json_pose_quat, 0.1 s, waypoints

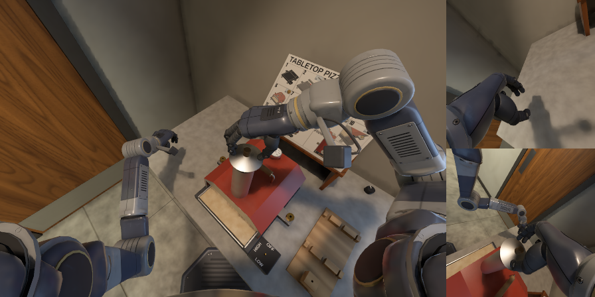R 334 -56 442, 6 12 -99, 26 96 13, 49, tips 15 15 125, 24 78 126, 6 79 125, -10 41 65, -21 39 59. L 578 232 143, 21 -4 -98, -96 17 -21, 39, tips 15 -20 124, 24 -74 125, 6 -74 125, -10 -41 66, -21 -39 59. Base. Head 0 53. Camera 107 0 763, 59 0 -80, 0 -100 0
{"right": {"position": [0.334, -0.056, 0.442], "rotation": [0.024, 0.134, 0.989, 0.063], "gripper": 0.049, "thumb": [0.015, 0.015, 0.125], "index": [0.024, 0.078, 0.126], "middle": [0.006, 0.079, 0.125], "ring": [-0.010, 0.041, 0.065], "little": [-0.021, 0.039, 0.059]}, "left": {"position": [0.578, 0.232, 0.143], "rotation": [0.067, -0.639, 0.762, -0.081], "gripper": 0.039, "thumb": [0.015, -0.020, 0.124], "index": [0.024, -0.074, 0.125], "middle": [0.006, -0.074, 0.125], "ring": [-0.010, -0.041, 0.066], "little": [-0.021, -0.039, 0.059]}, "base": [0.000, 0.000, 0.000], "head": [0.001, 0.932]}

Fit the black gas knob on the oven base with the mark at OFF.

{"right": {"position": [0.336, -0.067, 0.472], "thumb": [0.015, 0.016, 0.125], "ring": [-0.010, 0.040, 0.065], "little": [-0.021, 0.039, 0.060]}, "left": {"rotation": [0.066, -0.639, 0.762, -0.080], "thumb": [0.017, -0.019, 0.124], "index": [0.024, -0.073, 0.125], "middle": [0.006, -0.073, 0.125], "ring": [-0.010, -0.041, 0.065]}, "base": [0.000, -0.001, 0.001], "head": [0.016, 0.925]}
